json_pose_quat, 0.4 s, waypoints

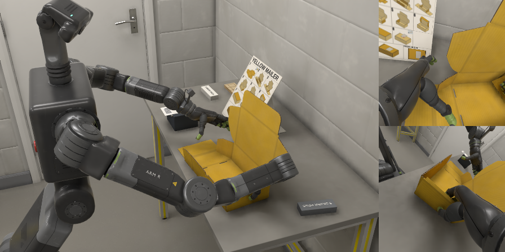R 531 -150 836, -2 7 -100, -27 96 8, 25, tips 17 46 121, 20 87 126, 4 85 126, -13 81 122, -27 89 109. L 533 176 886, 15 -72 -67, -96 -27 7, 96, tips 15 36 106, 21 -130 107, 4 -131 108, -13 -130 104, -31 -125 83. Base. Camera 20 -1186 1802, 24 82 -51, 95 -30 -3
{"right": {"position": [0.531, -0.150, 0.836], "rotation": [0.004, 0.137, -0.990, -0.038], "gripper": 0.025, "thumb": [0.017, 0.046, 0.121], "index": [0.020, 0.087, 0.126], "middle": [0.004, 0.085, 0.126], "ring": [-0.013, 0.081, 0.122], "little": [-0.027, 0.089, 0.109]}, "left": {"position": [0.533, 0.176, 0.886], "rotation": [0.269, 0.736, -0.543, 0.301], "gripper": 0.096, "thumb": [0.015, 0.036, 0.106], "index": [0.021, -0.130, 0.107], "middle": [0.004, -0.131, 0.108], "ring": [-0.013, -0.130, 0.104], "little": [-0.031, -0.125, 0.083]}, "base": [0.000, 0.000, 0.000]}

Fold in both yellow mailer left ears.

{"right": {"position": [0.530, -0.152, 0.829], "rotation": [0.006, 0.135, -0.990, -0.029], "gripper": 0.010, "thumb": [0.014, 0.057, 0.116], "index": [0.020, 0.080, 0.127], "middle": [0.005, 0.081, 0.126], "ring": [-0.013, 0.078, 0.122]}, "left": {"position": [0.480, 0.178, 0.892], "rotation": [0.166, 0.761, -0.582, 0.237], "thumb": [0.016, 0.037, 0.106], "index": [0.021, -0.129, 0.107]}}
